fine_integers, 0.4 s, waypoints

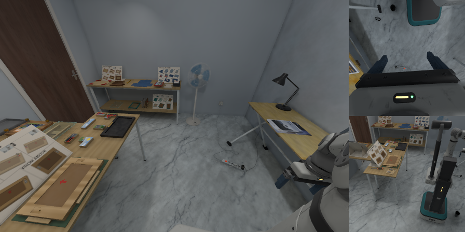R 316 -252 1052, -1 0 -100, 0 100 0, 110. Base. Camera 19 173 1530, 82 15 -56, 18 -98 0
31618,-25205,105178,8,-31329,40,11000,0,0,0

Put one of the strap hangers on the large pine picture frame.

31128,-25675,105209,2,-31383,-24,11000,7474,-66,1972
